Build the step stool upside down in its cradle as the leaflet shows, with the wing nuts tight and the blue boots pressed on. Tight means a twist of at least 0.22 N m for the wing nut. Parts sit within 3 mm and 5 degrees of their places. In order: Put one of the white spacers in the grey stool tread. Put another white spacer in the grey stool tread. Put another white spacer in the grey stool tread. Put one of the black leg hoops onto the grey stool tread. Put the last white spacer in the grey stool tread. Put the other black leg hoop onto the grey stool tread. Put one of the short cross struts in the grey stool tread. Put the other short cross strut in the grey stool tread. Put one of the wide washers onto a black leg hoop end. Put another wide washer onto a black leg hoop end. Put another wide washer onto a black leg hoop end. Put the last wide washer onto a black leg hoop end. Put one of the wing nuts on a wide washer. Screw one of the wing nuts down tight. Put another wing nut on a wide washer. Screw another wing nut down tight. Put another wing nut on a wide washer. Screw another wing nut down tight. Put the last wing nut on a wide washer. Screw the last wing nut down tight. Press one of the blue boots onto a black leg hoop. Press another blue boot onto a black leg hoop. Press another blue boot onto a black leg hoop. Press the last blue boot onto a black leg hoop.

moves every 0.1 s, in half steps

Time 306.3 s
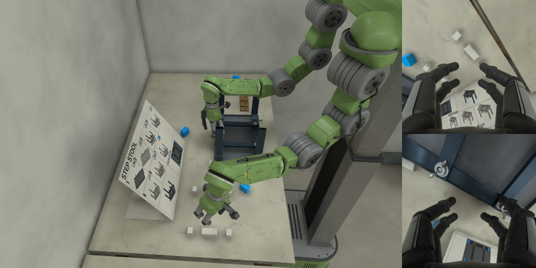C545 R505737489500600503545503411078t518469647i518563648m482531647r482469647e581683503 L501718371488599511427498432037t518526646i518473646m482474646r482527646e574673396

R509500457i500503499
R489500461
R476500470
R467498483
R460496499
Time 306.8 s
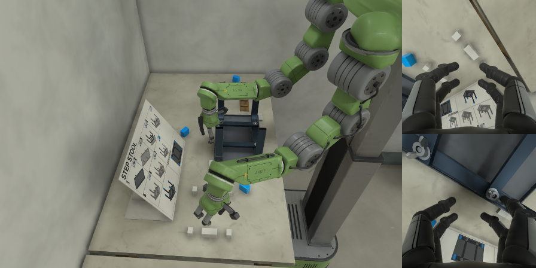C545 R500738481500600503546503411082t518469647i518567646m482531647r482469647e576681500 L501718371488599511427498432037t518526646i518473646m482474646r482527646e574673396

R463498519
R472498532
R491498541
R507498544
R527498536
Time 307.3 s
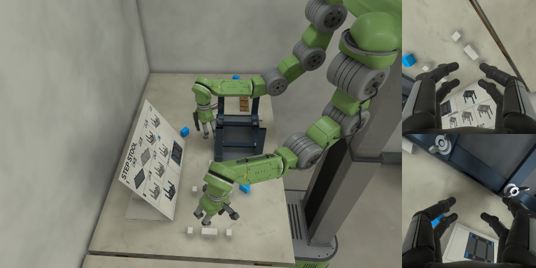C545 R497738489500600503545503411085t518469647i518570645m482531647r482469647e573680502 L501718371488599511427499432037t518526646i518473646m482474646r482527646e574673396

R538500525
R543500507
R543502491
R534500475
R519500466
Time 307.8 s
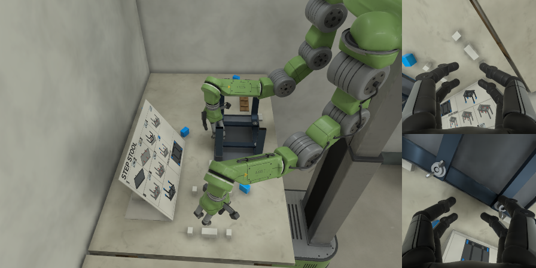C545 R506738488499600503545503411078t518469647i518562648m482531647r482469647e582683503 L501718371488599511427498432037t518526646i518473646m482474646r482527646e574673396

R501500462
R483500463
R470500474
R461498487
R460498507
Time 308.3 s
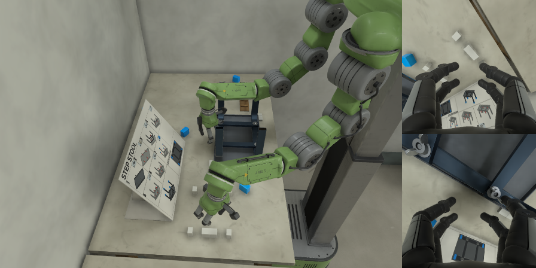C545 R499738481500600503546503411083t518469647i518568646m482531647r482469647e575681500 L501718371488599511427498432037t518526646i518473646m482474646r482527646e574673396

R468496525
R483498537
R498500544
R513500541
R529498532
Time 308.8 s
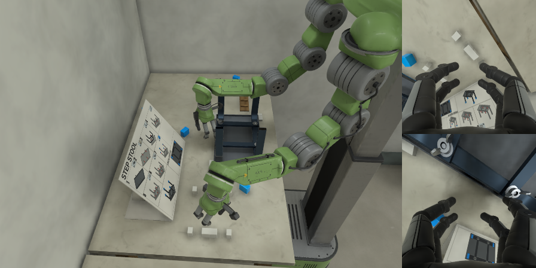C545 R497738490500600503545503411085t518469647i518570646m482531647r482469647e573681502 L501718371488599511427498432037t518526646i518473646m482474646r482527646e575673396

R541500517
R546500500
R543500483
R530500470
R511500461
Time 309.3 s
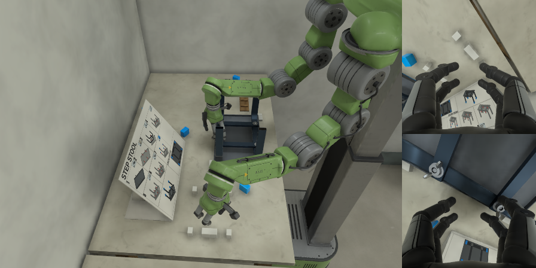C545 R506738487500600503545503411077t518469647i518562648m482531647r482469647e582684503 L501718371488599511427498432037t518526646i518473646m482474646r482527646e574673396

R493500458
R475500466
R464498477
R460498497
R463498515
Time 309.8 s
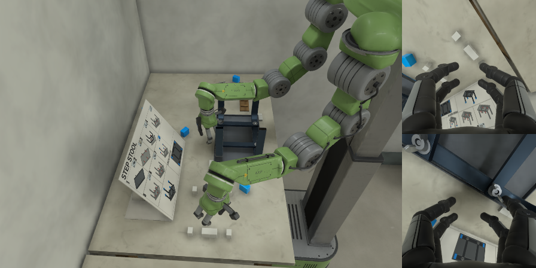C545 R499739481500600503546503411084t518469647i518568646m482531647r482469647e575681499 L501718371488599511427498432037t518526646i518473646m482474646r482527646e574673396

R476498530
R489498539
R507498544
R525500540
R538500527
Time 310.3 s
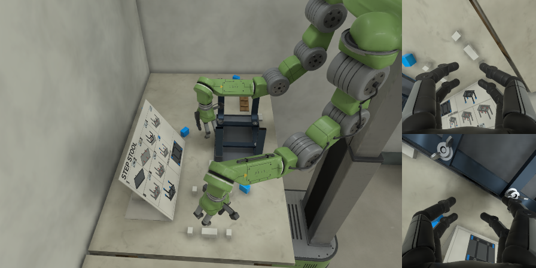C545 R499738490500600503545503411084t518469647i518568646m482531647r482469647e575681502 L501718371488599511427499432037t518526646i518473646m482474646r482527646e574673396

R545500510
R542500493
R534500477
R517500465
R503500458
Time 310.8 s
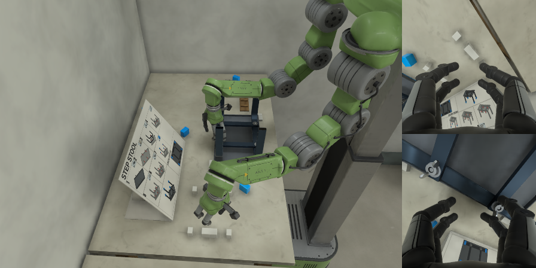C545 R506738486500600503546503411077t518469647i518562648m482530647r482469647e582684503 L501718371488599511427498432037t518526646i518473646m482474646r482527646e574673396

R483498461
R468496472
R461496493
R465498509
R479498512
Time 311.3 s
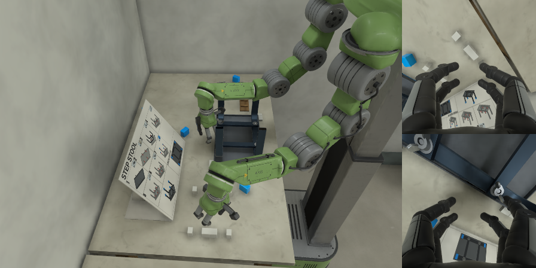C545 R498739482500600503546503411085t518469647i518570646m482531647r482469647e574681500 L501718371488599511427498432037t518526646i518473646m482474646r482527646e574673396

hold
hold
hold
R504492496t500505500i500496502m500495500r500506500
R507484487t500511500m500489500r500512500
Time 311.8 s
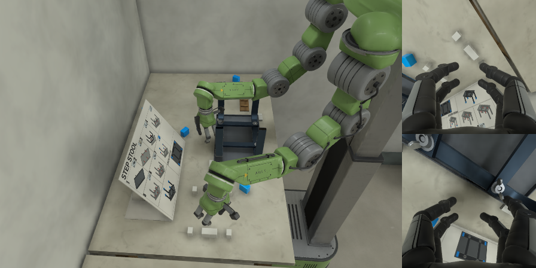C545 R498738482500600503546503411084t518470647i518570646m482530647r482470647e573680500 L501718371488599511427498432037t518526646i518473646m482474646r482527646e574673396

R509476481t500503500i500495502m500498500r500502500
R513472481t500504499i500487502m500493499r500507498
R517476481500496500500t500508497i500479501m500487496r500513495
R520482478500492500500t500505500i500499499m500495500r500505500
R526490478500486498500i500501498
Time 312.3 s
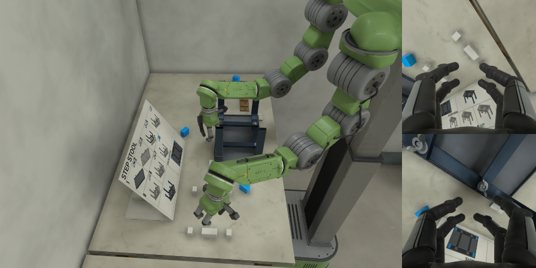C545 R501732476499600503549503413059t518481645i518556648m482517645r482483645e575680498 L501718371488599511427498432037t518526646i518473646m482474646r482527646e574673396

R532494479500480500500i500499499
R539500485500476500500t500500501i500490500
R537500491500476500500i500489500
R534498497500476498500i500489499
R530498504500478498500i500489500
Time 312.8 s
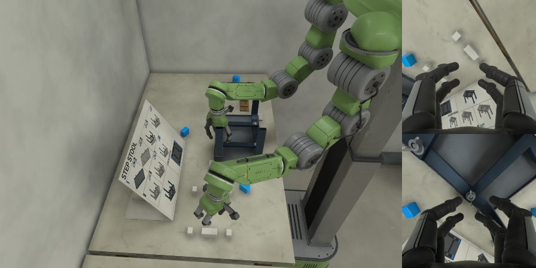C545 R510731472499600503567503425048t518481647i518544646m482519646r482481647e582681498 L501718371488599511427498432037t518526646i518473646m482474646r482527646e574673396

R521500508500484500500i500488500
R513500507500490500500i500488500
R506498506500494500500i500488500
Ri500488500
Ri500488500
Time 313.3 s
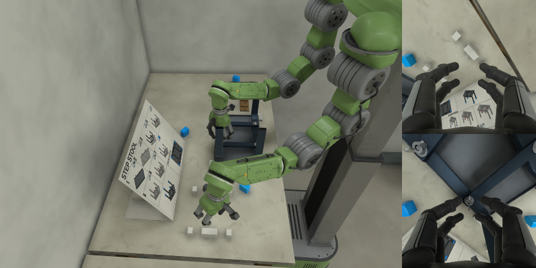C545 R512732473499600503572503431030t518481647i518526647m482519646r482481647e585682499 L501718371488599511427498432037t518526646i518473646m482474646r482527646e574673396

Rt500504499i500496499m500495499r500505499
R502500500t500500499i500495500m500500501r500499500
R502508502498508500500t500499500m500501500r500499500
R502518502498514500500
R502524504i500498500m500501500
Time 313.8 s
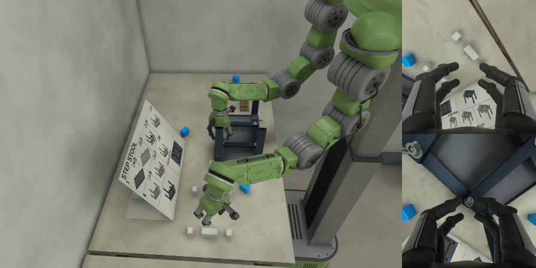C545 R512734473499600503567502426023t518481647i518520647m482519646r482481646e585683499 L501718371488599511427498432037t518526646i518473646m482474646r482527646e574673396

R502524504500504500500
R502516504
R502506502
R502502502
hold
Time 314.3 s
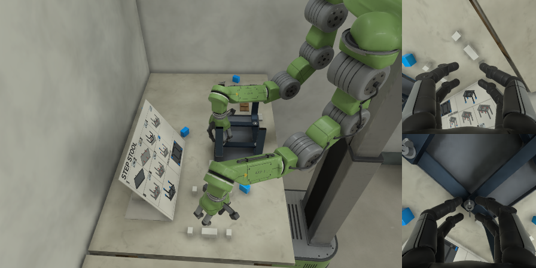C545 R512737473499600503567503426023t518480647i518519647m482519647r482481646e585684499 L501718371488599511427498432037t518526646i518473646m482474646r482527646e574673396

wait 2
R502500502t500505500i500495500m500495500r500505500
R502500502500502500500
Rt500505500i500495500m500495500
R502500500500502500500t500505500i500495500m500495500r500505500
Rt500505500i500495500m500495500r500505500
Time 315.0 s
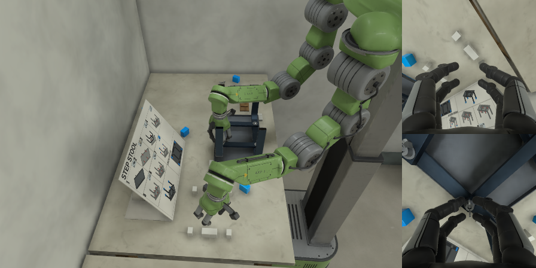C545 R512738473499600503566503425011t518487647i518514647m482513647r482486646e585684499 L501718371488599511427498432037t518526646i518473646m482474646r482527646e574673396

R502500502500502500500t500505500i500495500m500495500r500505500
R502498502500504500500t500505500i500495500m500495500r500505500
R502500502500508500500t500505500i500495500m500495500r500505500
R502500502500516500500t500501500i500495500m500499500r500505500
R504500502500528500500t500506497i500491496m500490496r500507497
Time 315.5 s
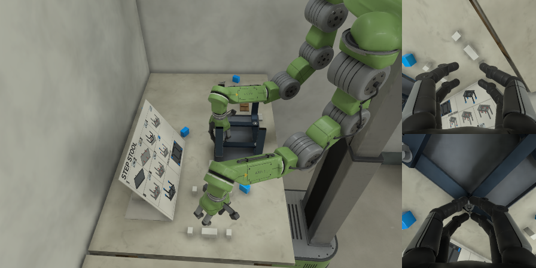C545 R512738473500600503561503421000t518492648i518508647m482510648r482493647e585684499 L501718371488599511427498432037t518526646i518473646m482474646r482527646e574673396

R504502502500552500500t500517491i500478487m500475486r500520488
R502502502500574500500t500527484i500467477m500463475r500531478
R502500502500582502500t500528482i500466475m500462473r500533476
R502498502500580502500i500467476
R502498502498566500500r500532477
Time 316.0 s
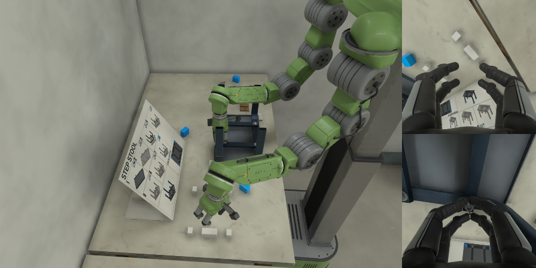C545 R513738474501600503504503400000t518493646i518505646m482508646r482495645e585685499 L501718371488599511427498432037t518526646i518473646m482474646r482527646e574673396

R502498500498552500500
R504496500500544500500
R504496500500542500500
R504498500500544500500
R504498500500542502500
